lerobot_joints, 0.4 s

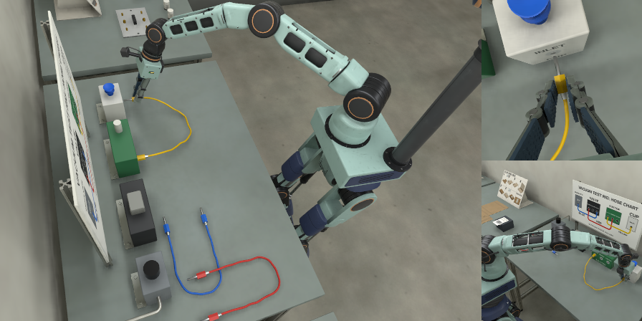R joints 46 70 25 52 -13 46 -39, 667 -378 66, 34 4 -94, 11 -99 0, 16. Torso joints 416. Camera 642 589 1061, -24 -52 -82, -96 24 13
{"j1.pos": 46.5, "j2.pos": 70.2, "j3.pos": 25.4, "j4.pos": 52.0, "j5.pos": -12.8, "j6.pos": 45.9, "j7.pos": -38.5, "grip.pos": 12, "t1.pos": 415.9}

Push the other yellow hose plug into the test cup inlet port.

{"j1.pos": 45.5, "j2.pos": 71.3, "j3.pos": 25.3, "j4.pos": 49.6, "j5.pos": -12.8, "j6.pos": 47.0, "j7.pos": -38.4, "grip.pos": 0, "t1.pos": 415.9}
